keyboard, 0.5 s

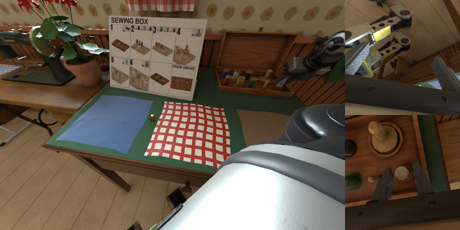R 499 266 472, 9 85 52, 99 0 -16, 34. L -360 212 -149, 35 93 14, -37 0 93, 110. Base. Head -35 46. Camera 1105, 0 72 69, 100 0 0

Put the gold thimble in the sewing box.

R> a48 r54 s24 k2 q8
